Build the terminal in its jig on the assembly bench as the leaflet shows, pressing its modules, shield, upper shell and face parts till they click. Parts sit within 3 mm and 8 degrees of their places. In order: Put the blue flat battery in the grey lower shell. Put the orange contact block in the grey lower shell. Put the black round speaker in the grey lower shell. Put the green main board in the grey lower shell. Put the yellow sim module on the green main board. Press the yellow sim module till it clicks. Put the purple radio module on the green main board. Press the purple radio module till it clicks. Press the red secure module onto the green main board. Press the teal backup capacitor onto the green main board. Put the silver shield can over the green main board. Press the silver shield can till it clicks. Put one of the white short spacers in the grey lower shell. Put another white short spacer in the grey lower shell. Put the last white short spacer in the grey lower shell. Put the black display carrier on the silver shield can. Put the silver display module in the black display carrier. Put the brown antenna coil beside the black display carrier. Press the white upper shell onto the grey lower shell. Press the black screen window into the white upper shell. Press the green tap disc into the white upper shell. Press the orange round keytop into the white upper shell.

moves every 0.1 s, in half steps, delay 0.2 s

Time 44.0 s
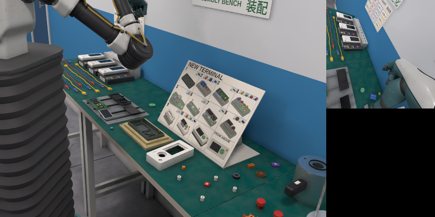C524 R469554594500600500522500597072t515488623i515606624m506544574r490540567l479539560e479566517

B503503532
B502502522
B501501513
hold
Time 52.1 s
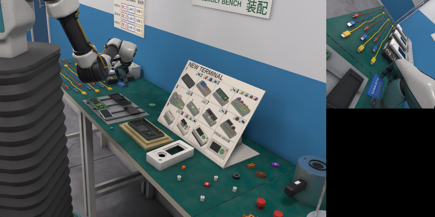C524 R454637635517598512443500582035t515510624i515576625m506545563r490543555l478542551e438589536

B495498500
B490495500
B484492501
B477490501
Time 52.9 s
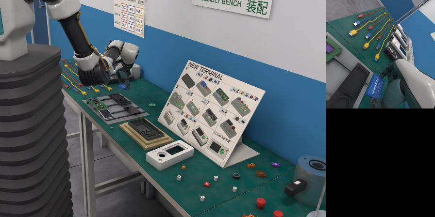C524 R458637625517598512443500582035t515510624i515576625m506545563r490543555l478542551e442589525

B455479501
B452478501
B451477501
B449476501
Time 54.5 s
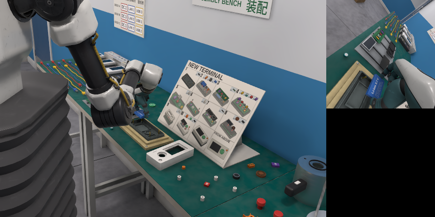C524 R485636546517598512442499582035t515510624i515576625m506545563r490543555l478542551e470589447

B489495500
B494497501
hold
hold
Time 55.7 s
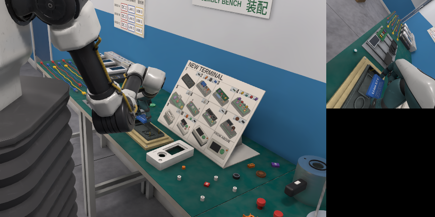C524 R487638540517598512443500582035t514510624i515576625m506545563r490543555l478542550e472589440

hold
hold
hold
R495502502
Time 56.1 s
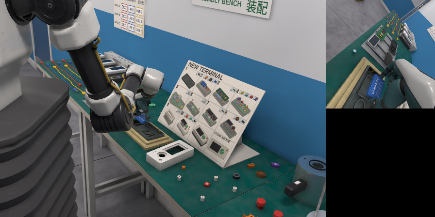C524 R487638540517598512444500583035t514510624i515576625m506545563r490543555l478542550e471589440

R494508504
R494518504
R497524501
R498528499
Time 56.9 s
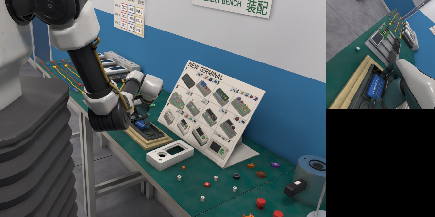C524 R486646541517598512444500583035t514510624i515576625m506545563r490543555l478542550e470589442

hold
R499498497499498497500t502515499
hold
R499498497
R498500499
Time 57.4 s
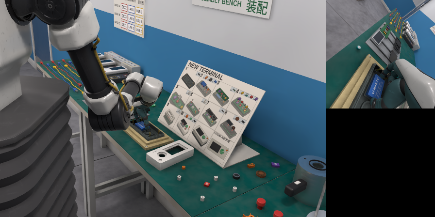C524 R486647541517598512443500582035t514510624i515576625m506545563r490543555l478542550e470589442

hold
hold
hold
Rt500508500i501492499
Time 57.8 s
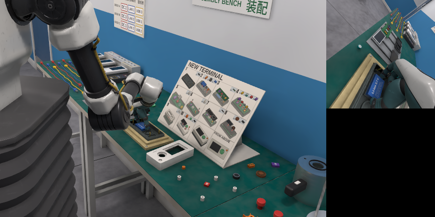C524 R486647541518598512443501582035t515510624i515576625m506545563r490543555l478542550e469589442

R497494497t499500500i500499500
R499492497t500498500i500502500
R499488497t500496500i500504500
R498470499t500495500i500508500m500499503r500499502l500499501
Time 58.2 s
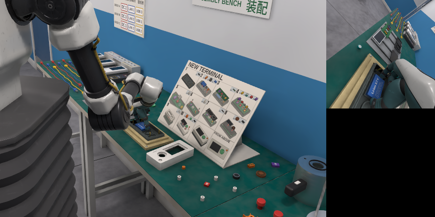C524 R486647541518598512443501582036t515509624i515576625m506545563r490543555l478542550e469589442

R502450496499502502500t500498500m500499506r500496503l501497503
R519438482498512504500t500503500i500504500m500498507r500499505l500499504
R542442462497526505500t500506500i500499500m500500509r500499509l501499508
R567466440496542509500t501506500i501494500m500500505r500500507
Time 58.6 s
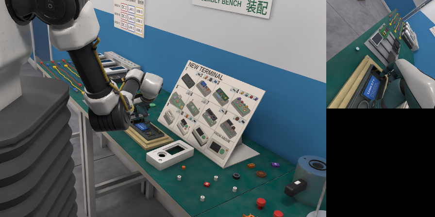C524 R486642541517598511443501582044t515505624i515584626m506544566r490542557l478540552e470589441

R585488425495552511500t500504500i500498500m500501504r500499505
R596500416496558514500t501506500i501494500m500501500r500500501l500500501
R596502416498560514500t500502500i499500500m500500501
R595502418500560515500t500502500i500496500m500500499
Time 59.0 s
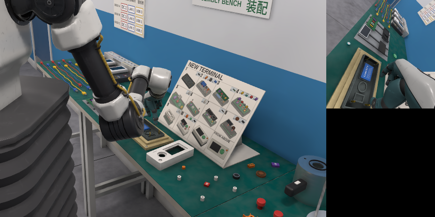C524 R499635530514599505467500594036t515511624i515581626m506543574r490540566l479539559e481589429

R596502416500560513500t500499500i500500499m500500501
R596502416500558513500t499500500i500501500
R596502416502558514500t500501500i500501500
R596502416505560513500
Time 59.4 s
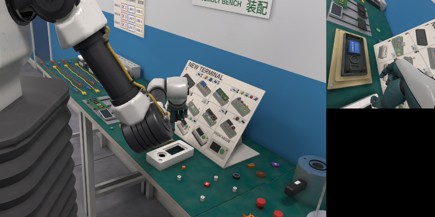C524 R519636513504600500509500600032t515514624i515578625m506544574r490540566l479539559e498582411

R596504414506560511500
R595504414508560512500t500505500i500494500m500500499
R596502416508560510500t500503500i500497500
R598502420510560511500t500507499i500494499
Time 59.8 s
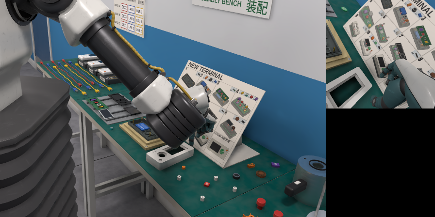C524 R539637495495600503548500588032t515515624i515579625m506544575r490540566l479539559e512567396

R603504429511558509500t500502500i500499500
R610508452510550507500t500503500i500496500
R613512479507540503500i500498500m500500501
R601512511505524503500t500506499i500494499m500500499
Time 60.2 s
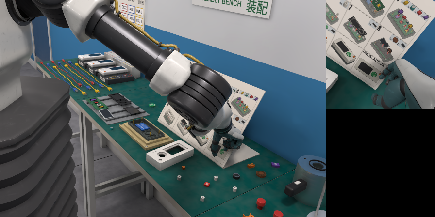C524 R560638479490599513579500561024t515520624i515574625m506544574r490540566l479539559e521552391

R584514537502512501500t500499500i499500500m500500501
R563518544t500504500i500496500m500500499l500500499
R537528535t500498501i500501501m500500501l501500500
R515528520
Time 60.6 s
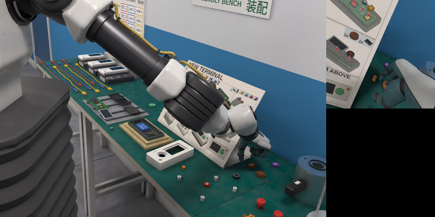C524 R582641480491598519590500544019t515523624i515570625m506544573r490540566l479539559e518561401

R499516511t500498500l500500501
hold
hold
hold
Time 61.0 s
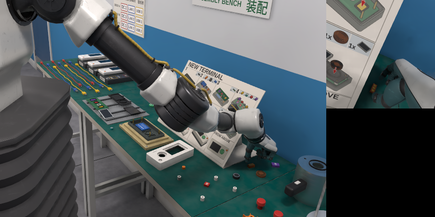C524 R588646484491598519590500544021t515522625i515572626m506543574r490540566l479539559e514568414

hold
hold
R495496502
hold
hold
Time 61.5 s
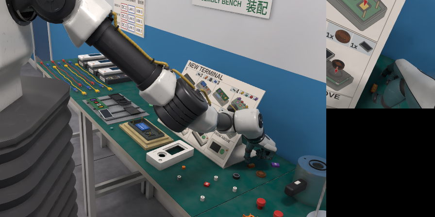C524 R587646484491598519590499544021t515522624i515572626m506543574r490540566l478539560e513568414

R496496500
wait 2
R495506502500502500500
R492518503499502502500
R492522503499502502500
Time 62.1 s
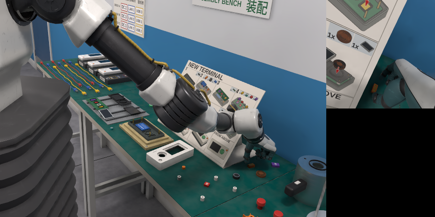C524 R587646485492598519590499544021t515522624i515572626m506543574r490540566l478539560e513568414

R495518502500502500500
R496510500
R496502500t500505500i500494500
R496498498
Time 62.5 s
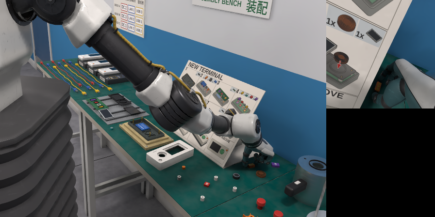C524 R586651485491598519591500542021t515522624i515572626m506543574r490540566l478539560e511571419

R496498498t500505500i500493499
Rt500504500i500493499
Rt500504500i500494500
R496496500t500501500i500501500
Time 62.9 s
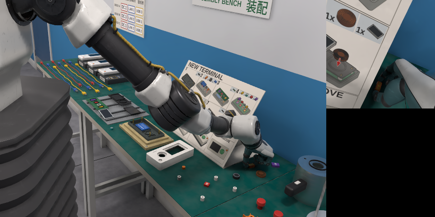C524 R587652485491598519591500542013t515527624i515565625m506543574r490540566l478539560e510571420

Rt500504499i500497499l500500499
Rt501508498i501493498m500500497r500500498l500500497
R496494500t501511497i502489497r500500497l501500497
R496488500m500500497r500500497
R496472498t501512497i502489497m500500497r500500497l501501498
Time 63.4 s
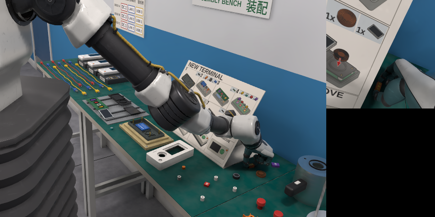C524 R587652485491598519591500542011t515528624i515563625m506544574r490541565l478539559e510571420

R494452495m500500497r500500497l501501498
R479446484m500500497l500500498
R453454468m500500497r500500497l500500498
R434466457
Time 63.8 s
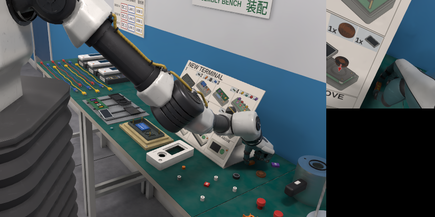C524 R586647485491598519591500542010t515529624i516563625m506544570r490540561l479540556e513569414

R410472465m500500497r500501497l500501498
R389476482501498503500
R377480509501494503500m500500497l500501498
R379484539500494500500m500501498r499501499
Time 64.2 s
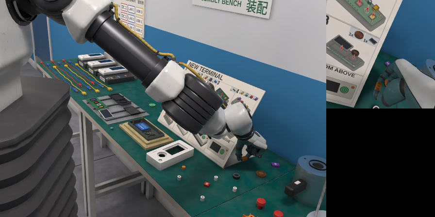C524 R575640478492598519591500542010t515529624i516563625m506544566r490541558l479540553e518558395

R388488563500494500500
R392488576499492502500
R395490580499492502500m500500499r500501499
R395490580500492500500
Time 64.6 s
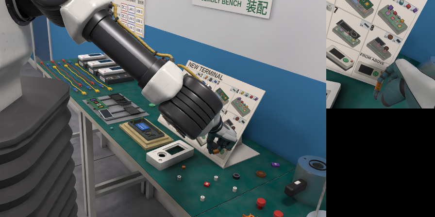C524 R550637484491598519589499545010t515529624i516563625m506545563r490542557l478541551e515561390

R395490580500492500500
R395490580500492500500
R398492579500492500500
R395492580500494500500
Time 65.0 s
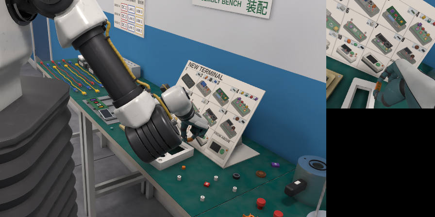C524 R529636500490598518587500550010t515529624i516563625m506545563r490543556l478541551e497581399

R399492577499494502500
R403492572500494500500
R428504555500494500500
R456522533
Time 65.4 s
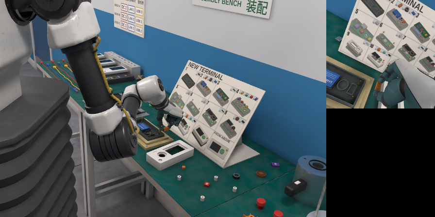C524 R508634516488598517584500554010t515529624i516563625m506545562r490543556l478541551e474593415

R483524512
Rt502511497
hold
hold
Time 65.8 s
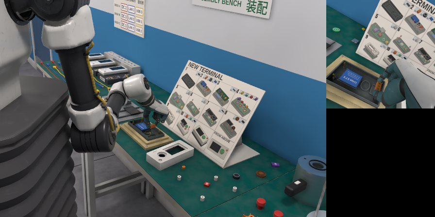C524 R497638524488598517583501556010t515529624i516563625m506545562r490543556l478541551e463595424

hold
hold
hold
R499498497
R501498498
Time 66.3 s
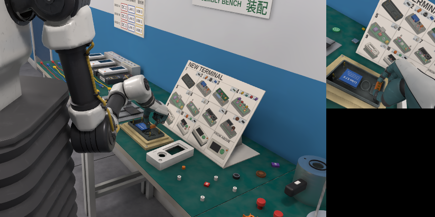C524 R498638524488598517583500556010t516529624i516563626m506545562r490543556l478541551e463595423

hold
hold
hold
R501504503501502498500
R503514503501504498500
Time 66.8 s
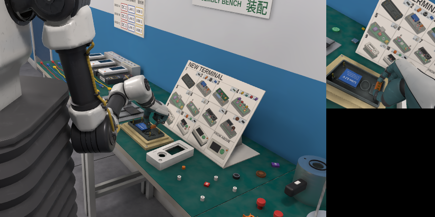C524 R498638524488598517583500556010t516529624i516563626m506545562r490543556l478541551e463595423

R503522503
R499528502
R497530501
R498528499
